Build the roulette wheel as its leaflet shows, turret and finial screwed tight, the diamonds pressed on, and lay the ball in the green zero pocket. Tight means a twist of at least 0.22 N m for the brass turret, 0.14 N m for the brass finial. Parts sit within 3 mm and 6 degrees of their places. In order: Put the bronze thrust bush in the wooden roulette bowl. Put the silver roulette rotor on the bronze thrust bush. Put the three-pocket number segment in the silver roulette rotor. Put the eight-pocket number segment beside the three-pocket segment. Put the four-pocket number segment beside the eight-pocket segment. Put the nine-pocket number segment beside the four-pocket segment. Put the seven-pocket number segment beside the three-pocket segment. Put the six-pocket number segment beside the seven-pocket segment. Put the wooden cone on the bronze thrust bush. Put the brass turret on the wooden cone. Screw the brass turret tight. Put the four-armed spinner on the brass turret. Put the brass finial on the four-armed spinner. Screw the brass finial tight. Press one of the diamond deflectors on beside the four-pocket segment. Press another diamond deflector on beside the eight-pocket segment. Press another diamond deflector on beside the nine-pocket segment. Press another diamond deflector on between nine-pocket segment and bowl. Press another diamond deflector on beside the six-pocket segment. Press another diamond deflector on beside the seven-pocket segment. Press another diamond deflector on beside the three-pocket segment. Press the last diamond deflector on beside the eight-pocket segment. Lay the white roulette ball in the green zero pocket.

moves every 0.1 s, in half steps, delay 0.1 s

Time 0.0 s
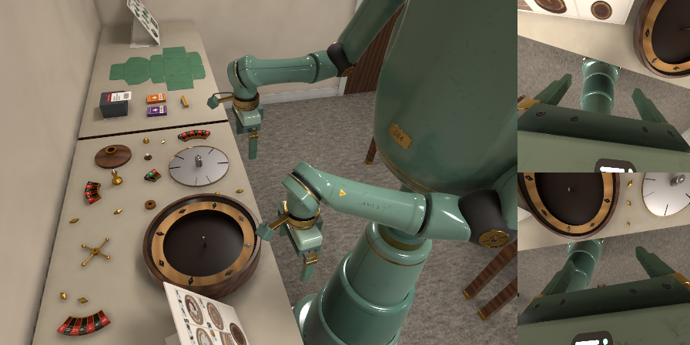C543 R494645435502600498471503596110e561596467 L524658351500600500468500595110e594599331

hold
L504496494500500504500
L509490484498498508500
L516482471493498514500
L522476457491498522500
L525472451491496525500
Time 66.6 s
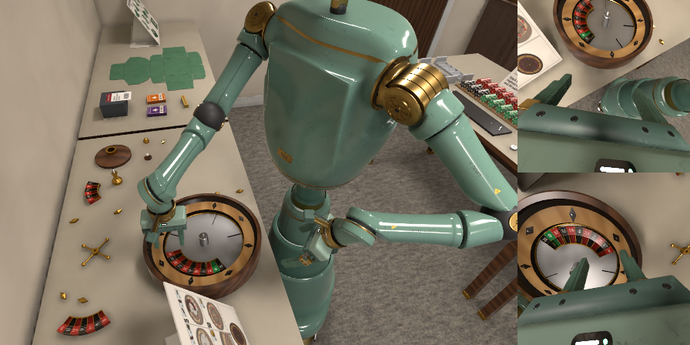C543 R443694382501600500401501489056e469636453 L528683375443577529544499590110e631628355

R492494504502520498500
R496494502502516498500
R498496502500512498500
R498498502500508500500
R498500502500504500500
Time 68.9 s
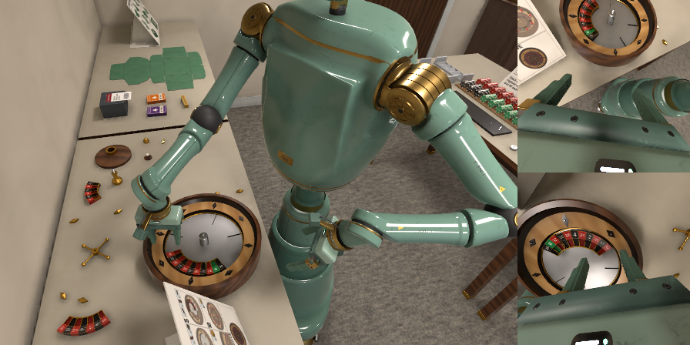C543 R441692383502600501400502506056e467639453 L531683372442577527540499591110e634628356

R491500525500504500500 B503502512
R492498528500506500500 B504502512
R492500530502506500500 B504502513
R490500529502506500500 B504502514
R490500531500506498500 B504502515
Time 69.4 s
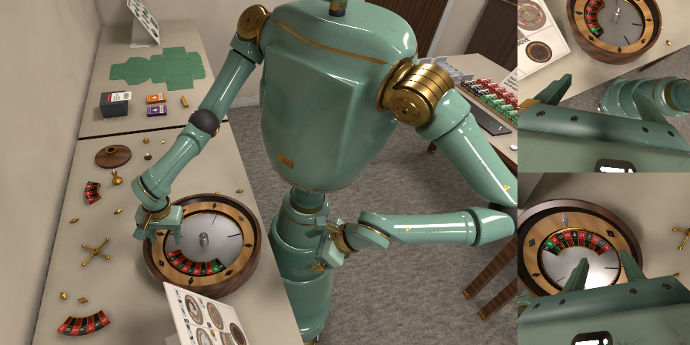C543 R441692383502600501400502506056e465643454 L534683369441577524536499593110e637628358

R490500533500506498500 B504502516
R490500535500506500500 B505502516
R490500537500506500500 B505502517
R488500539500508500500 B505502518
R488500539500508500500e488508535 B505502518
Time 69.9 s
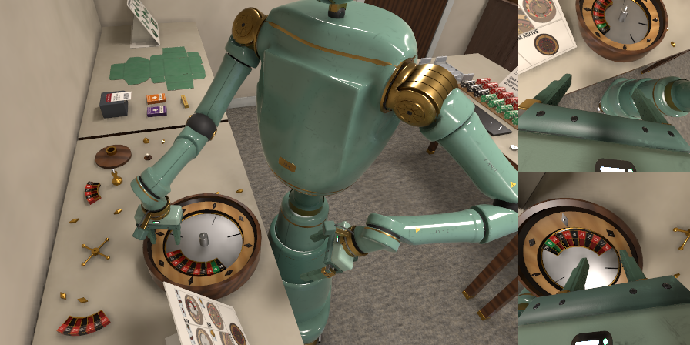C543 R441692383503600501400503506056e462646455 L538683366439577520530499595110e641628361

R488500541502508500500 B505503519
R488500541502508500500 B506503520
R490500541500508500500 B506503520
R485500545500508500500 B506503520
R485500547500508500500 B506503521
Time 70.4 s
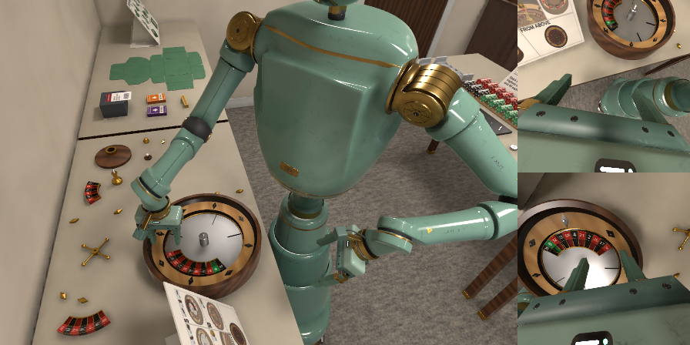C543 R441692383502600501400502506056e458649455 L543683362438577516523499597110e647628365

R487500547500508498500 B506503522
R487500547500508498500 B506503523
R485500547502510500500 B506503523
R485500549502510500500 B506503523
R485500551500510500500 B507503523
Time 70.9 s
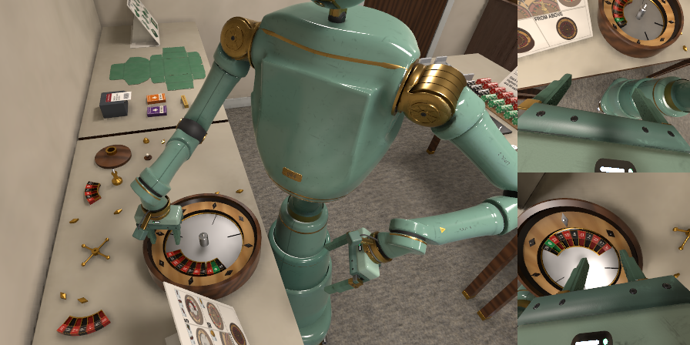C543 R441692383503600501400503506056e454651456 L549683358437577510515499599110e652628370

R485500551500510500500 B507503524
R485500551500510500500 B507503524
R485500551500510500500e497502548 B507503524
R485500553502510500500 B507503524
R485500553502510500500 B507503525
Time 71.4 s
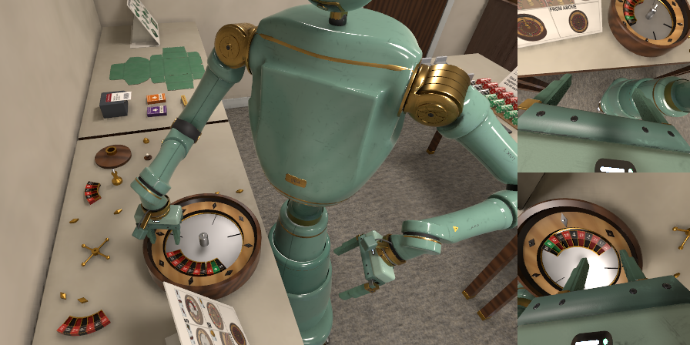C543 R441692383503600500400503507056e450651457 L556683354436577504506499600110e657628375

R483500553500510500500 B507504525
R483500553500510500500 B507504525
R485500555502510498500 B507503525
R485500555502510500500 B507503526
R485500555500510500500e499490554 B507504526
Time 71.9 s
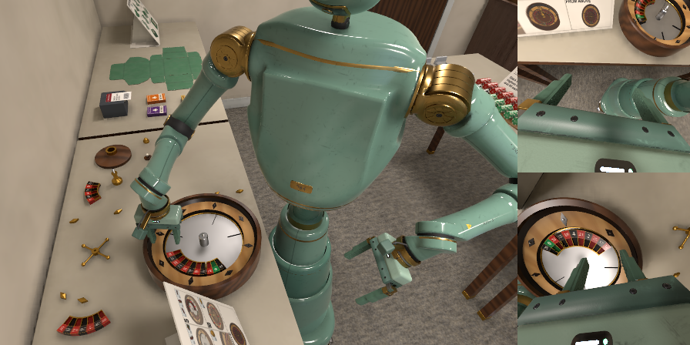C543 R440692383503600501400503507056e445649458 L563683351436577499497499600110e662628382

R485500555500510500500 B507504525
R485500553500510500500 B507503525
R483500553500510500500 B507503525
R483502555500510498500 B507503525
R485500555502510500500 B507503525
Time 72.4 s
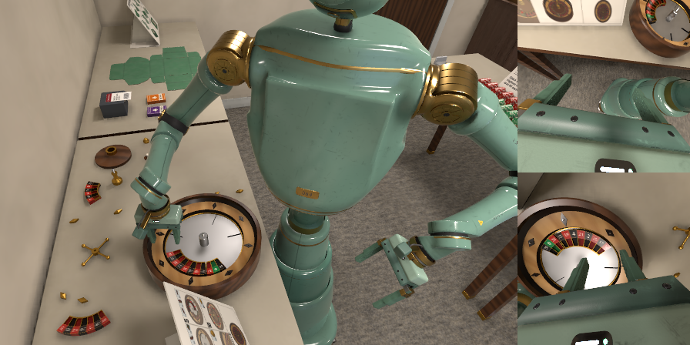C543 R440692384503600500400503507056e441645459 L571683349437577492487499599110e667628389

R487500553502510500500 B507504525
R485500551500510500500 B507504525
R485500551500510500500 B507503525
R485500551500510500500e511484551 B507503524
R485500551500508500500 B507503524
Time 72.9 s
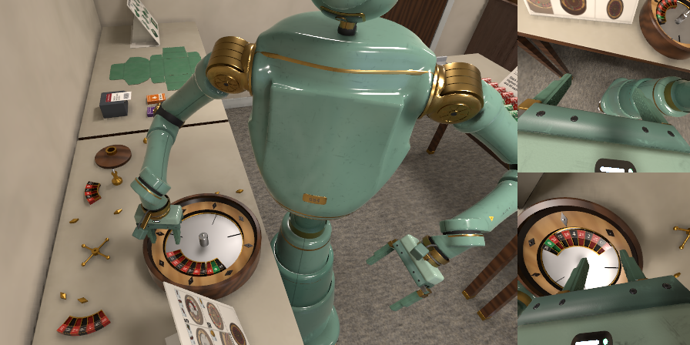C543 R440692383503600500400503507056e438639459 L579683347438577486477499597110e671628396

R485500551502508500500 B507503524
R487500549502510500500 B507503523
R487500549500510500500 B506503522
R485500549500510500500 B506503523
R485500547500508500500 B506503522
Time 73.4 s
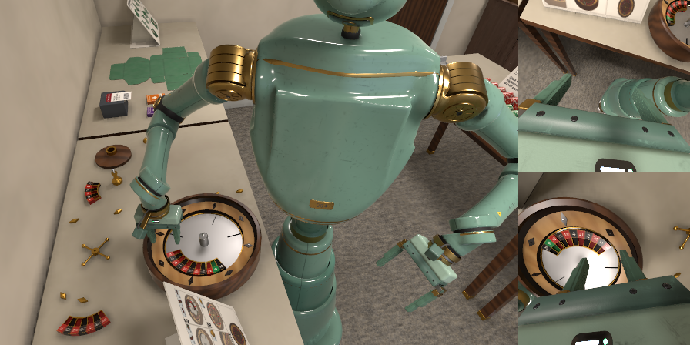C543 R440692384503600500400503506056e440634459 L587683346439577481469499595110e674628403

R485500545502508502500 B506503521
R487500543502508502500 B506503521
R487500543500508500500 B506503521
R487498543500508500500 B506503520
R488498541500508500500e528490536 B505503519
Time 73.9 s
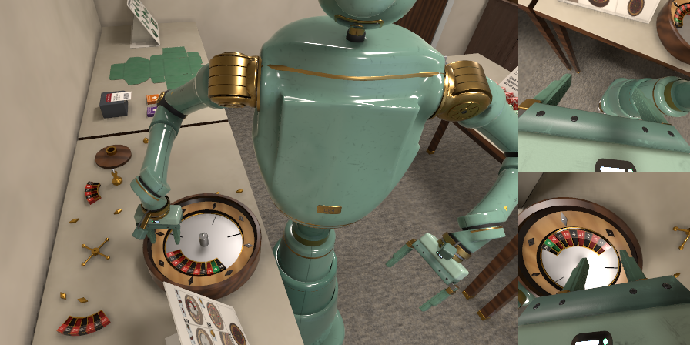C543 R440692383503600501400503506056e443630458 L594683346441577476461499592110e676628410

R488500539500508500500 B505502519
R488500539500508500500 B505502518
R488500535500508500500 B505502517
R490500535502506500500 B505502517
R490500533502506502500 B505502516
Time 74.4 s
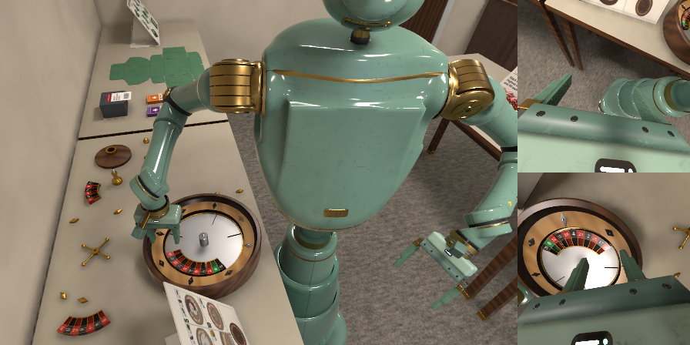C543 R440692383503600501400503507056e448626457 L599683347443577472455499589110e677628416

R490500531500506502500 B504502515
R492500532500506500500 B504502514
R492500532500506500500 B504502514
R493500526500504500500 B504502513
R493500524500504500500 B503502512
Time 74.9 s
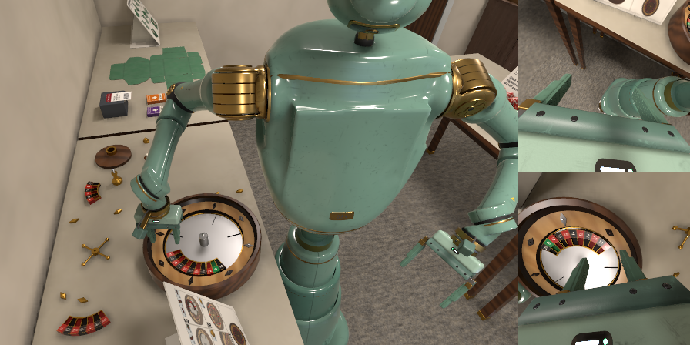C543 R440692383503600501400502507056e452622455 L604683347444577469450499587110e678628420

R493500524500504500500 B503501511
R493498524500504500500 B503501510
R493500522500504500500e517496515 B503501509
R495500518500504500500 B502501509
R495500516500504500500 B502501508
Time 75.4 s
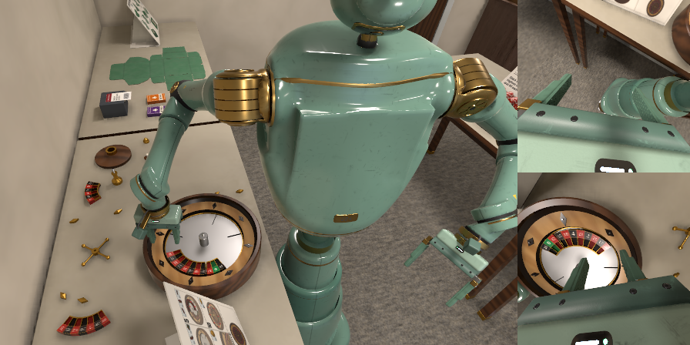C543 R440693384503600501400503506056e455620454 L607683348445577467447499585110e678628424

R495498514 B502501507
R497500512500502500500 B502501506
R497500510500502500500 B501501505
R498500508500502500500 B501501504
R498500508
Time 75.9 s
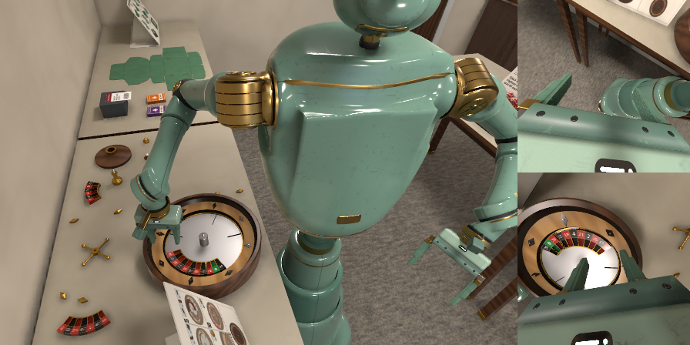C543 R440692383503600501400503506056e457618453 L609683348446577465445499583110e679628426

B501500502
R498500502
hold
hold
hold
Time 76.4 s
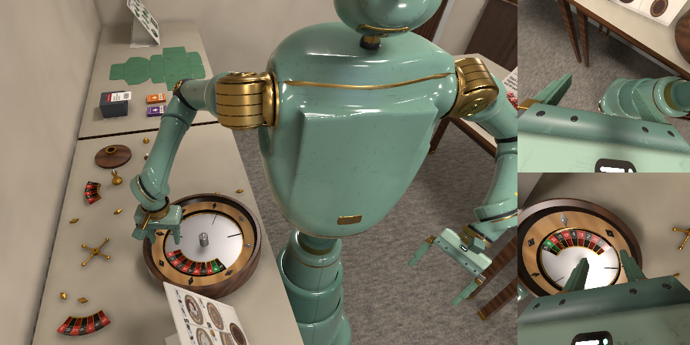C543 R440693383503600501400503506056e457618453 L610683348446577465444499583110e679628427

hold
hold
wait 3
R493500490500504500500e504518492
R481500477500510500500e507538482
R468502462500518500500e502556466
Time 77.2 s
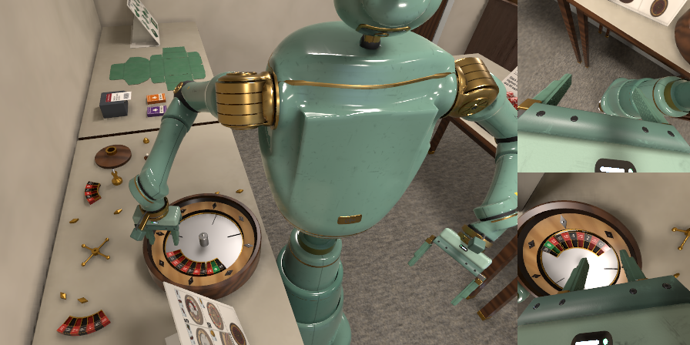C543 R439693382503600501400503508056e457619452 L610683348446577465444499583110e679628427

R457502447500524500500e497568448
R448504435502530500500e480562431
R442504427502534500500
R442504421502534500500
R447502417500534502500e451520419
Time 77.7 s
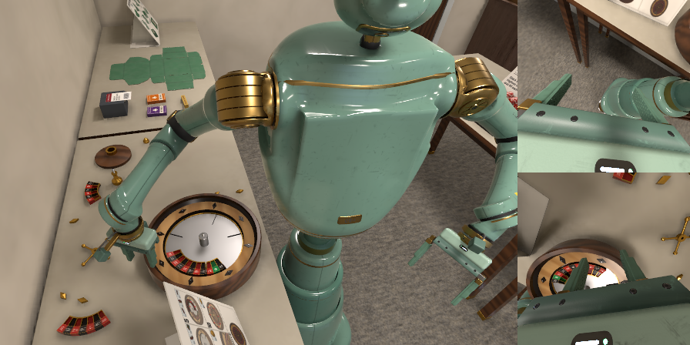C543 R425694366504600501406503534056e453634438 L610683348446577465444499583110e679628427

R461502416500534502500
R475504414500536502500
R489506413500536502500
R497506412498536500500e485516419
R501506410498534500500
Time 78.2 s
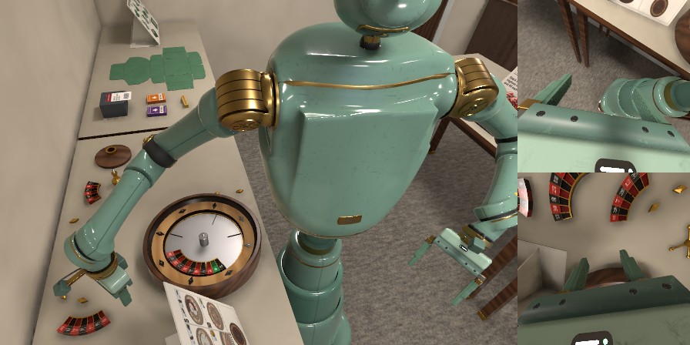C543 R417695343503600501422502563056e441637415 L610683348446577465444499583110e679628427

R505508410498534500500
R509510416500534502500
R513512419500534502500e511516420
R517520417498528500500
R525528415498522500500
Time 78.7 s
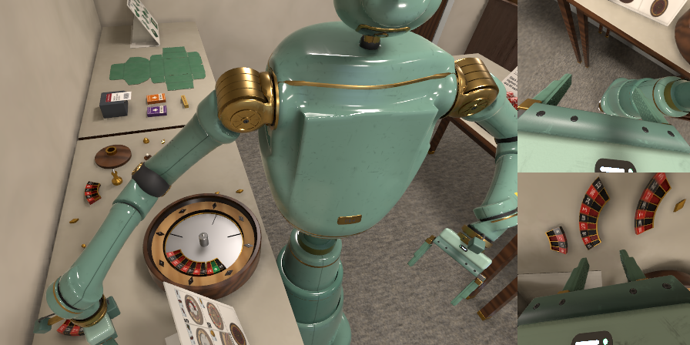C543 R418698320503600500446502584056e440641392 L610683348446577465444499583110e679628427

R531532420498516500500
R534534428498514500500
R532532440498512502500
R529528450498510502500
R524526457498508500500
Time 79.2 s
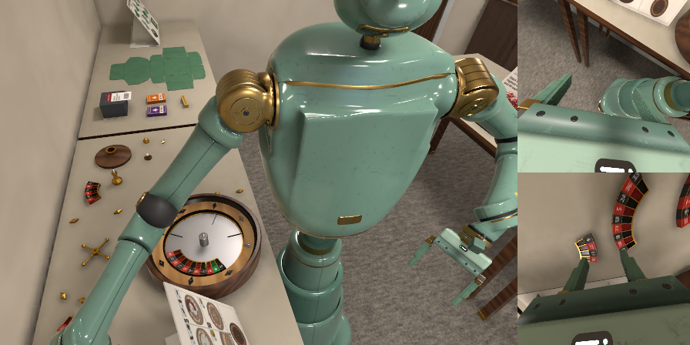C543 R425707301503600499460502592056e447644372 L610683348447577465444499583110e679628427

R520520465498506500500
R517514475498504500500
R511510483
R504506492500502500500
R502502498
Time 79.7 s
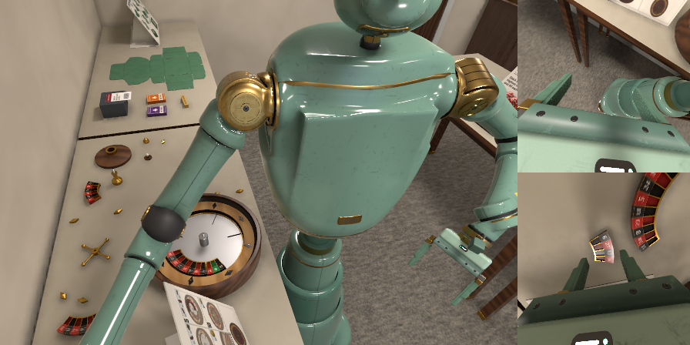C543 R429711294503600499464502593056e453644362 L610683348446577465444499583110e679628427

hold
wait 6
R500498500
Re486492503
Re472480504
Re466472504
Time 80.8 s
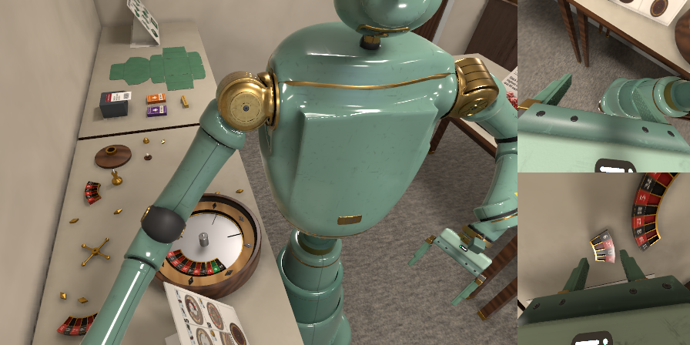C543 R429711294503600499464502593056e452643362 L610683348446577465444499583110e679628427

Re466468500
Re468468498
Re470468496
Re472466494
Re476466493
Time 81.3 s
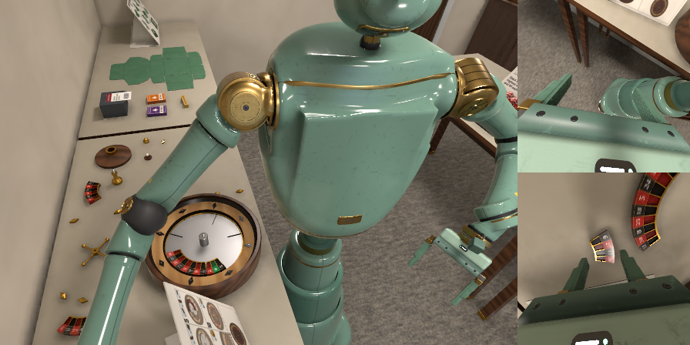C543 R429711294502600499465502593056e443635362 L610683348446577465444499583110e679628427

hold
Re492488498
hold
hold
hold
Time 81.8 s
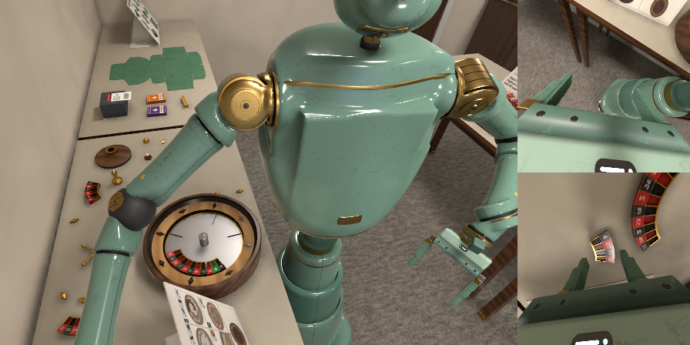C543 R429711294503600499465502593056e440630360 L610683348446577465444499583110e679628427

R500510502
R500520502
R500530500
R502538500498500500500
R502536500
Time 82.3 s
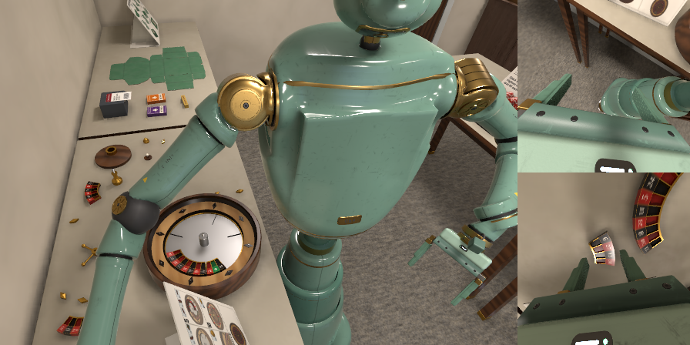C543 R429714294503600499464502593056e442632359 L610683348446577465444499583110e679628427

R500530500
R500522500500498502500
R500516502
hold
hold
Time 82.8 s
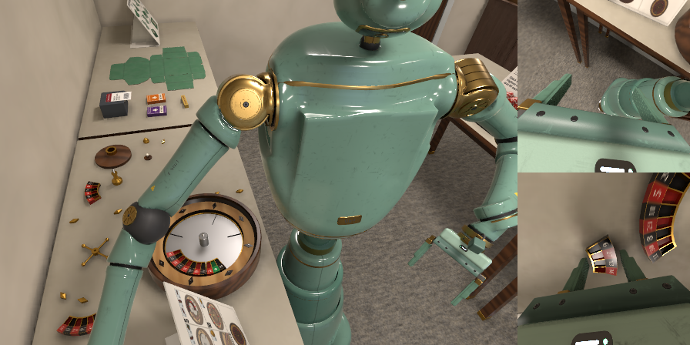C543 R429722294502600498464502593056e447635356 L610683348446577465444499583110e679628427

hold
hold
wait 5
R500500500500500500460
R500500500500500500460
R500500500500500500460
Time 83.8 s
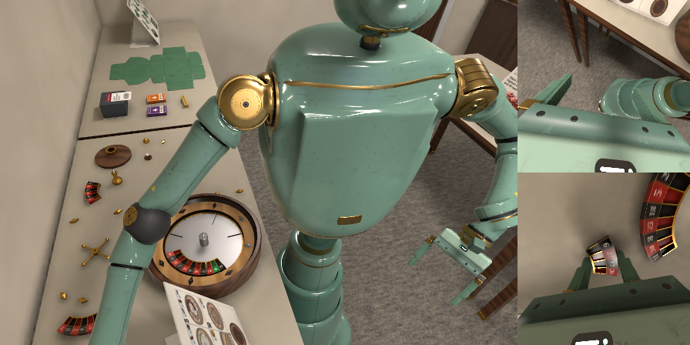C543 R429723294502600498464502593045e447635356 L610683348446577465444499583110e679628427

R500500500500500500490
R500500500500500500490
R500500500500500500490
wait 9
R500486500
R500468500
R498446502
R498430508
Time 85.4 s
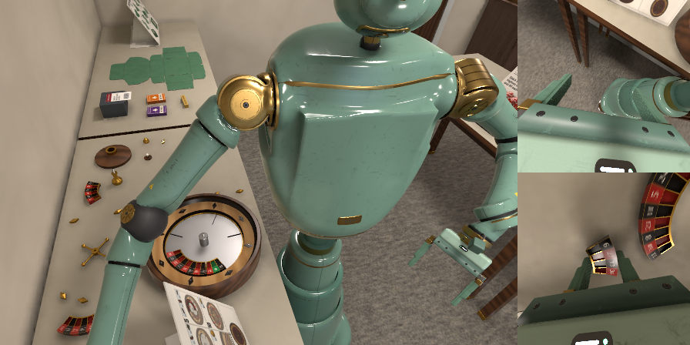C543 R429720294502600498464503593045e445634358 L610683348446577465444499583110e679628427

R487422525500496498500
R475426549500490498500
R466442570500486498500
R459460584502482498500
R461470592502482498500
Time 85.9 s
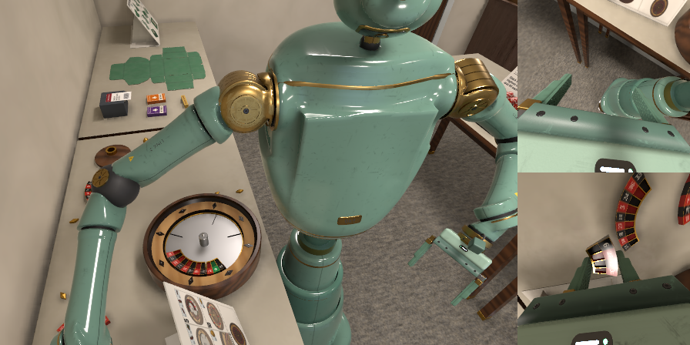C543 R426703301502600497459503591045e429620371 L610683348446577465444499583110e679628427

R467474592500482498500
R479480591500476498500
R489488590502468498500
R495494592502464500500e504390464
R496496600502464500500
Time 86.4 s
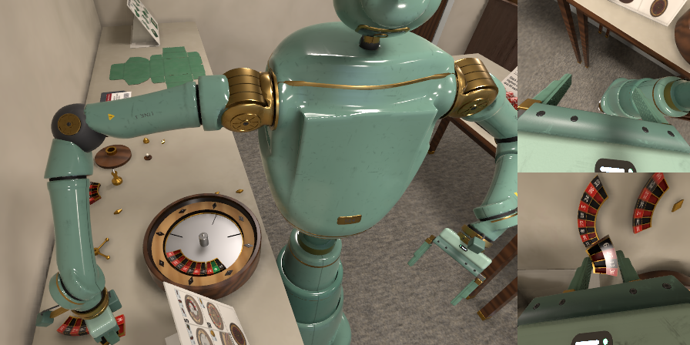C543 R418696327503600498439503579045e419590377 L610683348446577465444499583110e679628427

R496494606500466500500
R496494608500466500500
R500494602502466500500
R508498599502466500500
R519500587502470502500
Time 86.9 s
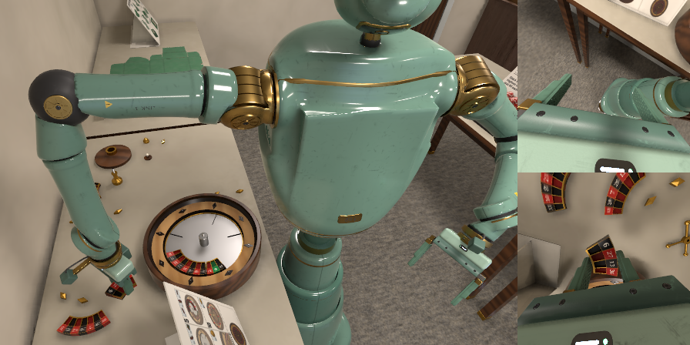C543 R418695352503600499419503558045e422572370 L610683348446577465444499583110e678628427

R528504574502472506500
R530506572503472510500
R538506574503470510500
R546508579503466512500
R549508583501464512500
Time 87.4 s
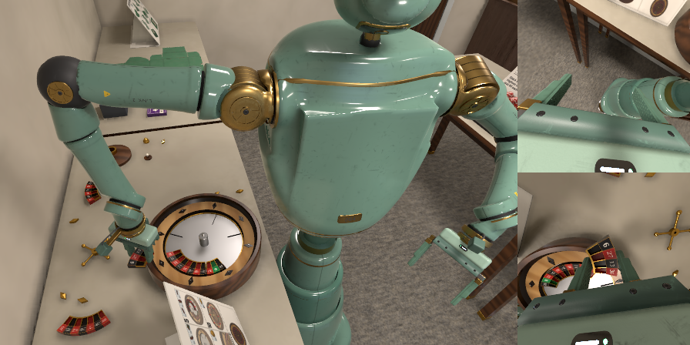C543 R426696375497600502405497530045e419573384 L610683348446577465444499583110e678628427

R548506579501466510500
R538506562501468510500
R527510548503472510500
R524524539502484506500
R520536533
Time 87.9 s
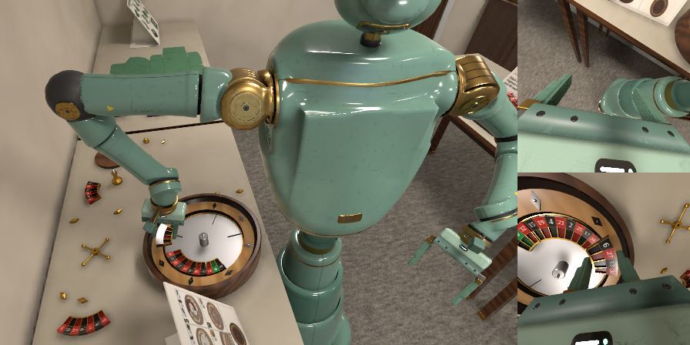C543 R438698393486599501401486500045e418581385 L610683348446577465444499583110e678628427

R511542521500498500500
R504540508
R500530502502500500500
R500518500
R500508498
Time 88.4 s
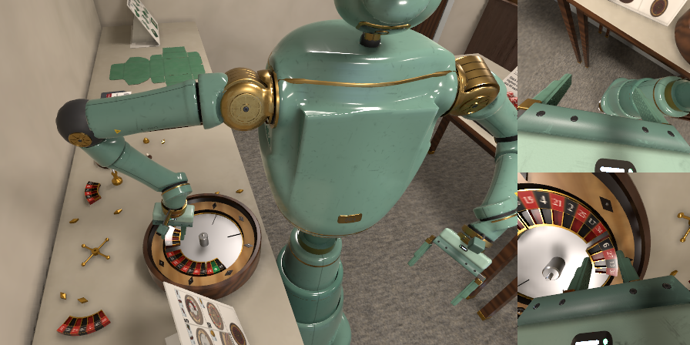C543 R441708398486599501401486497045e418594383 L610683348446577465444499583110e678628427

hold
hold
R500498500
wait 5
R498504500
R496510500498500502500
